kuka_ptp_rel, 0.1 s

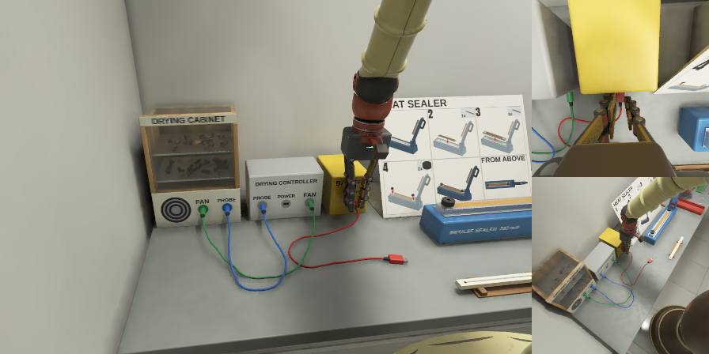R joints 10 30 34 79 1 33 -10, 654 -108 62, 6 0 -100, -2 -100 0, 16. Torso joints 281. Base. Camera -5 203 461, 89 -13 -44, -14 -99 0

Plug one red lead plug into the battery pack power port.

PTP_REL {A1 -0.03, A2 0.07, A3 -0.03, A4 -0.08, A5 -0.01, A6 0.05, A7 0.03}
GRIP(0.1)
